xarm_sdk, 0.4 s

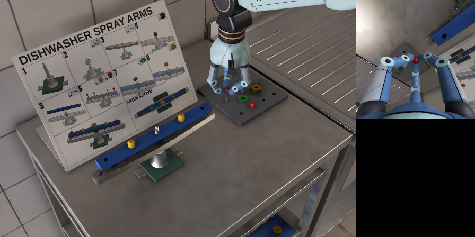R 528 115 137, 0 -1 -100, 85 52 0, 10, tips 0 -13 145, 11 7 145, -11 7 146. Camera -117 537 775, 66 -29 -70, -42 -91 -2
arm.set_servo_cartesian([528.2, 114.9, 136.8, -179.9, 0.4, 121.7])
arm.set_gripper_position(60)
arm.move_thumb(0.0, -13.1, 145.4)
arm.move_index(10.8, 6.6, 145.4)
arm.move_middle(-11.5, 6.6, 145.5)

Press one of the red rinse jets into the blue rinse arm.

arm.set_servo_cartesian([521.2, 177.0, 151.5, -180.1, 0.2, 106.8])
arm.set_gripper_position(0)
arm.move_thumb(0.0, 0.8, 137.4)
arm.move_index(-7.2, -4.0, 133.4)
arm.move_middle(6.6, -4.0, 133.5)
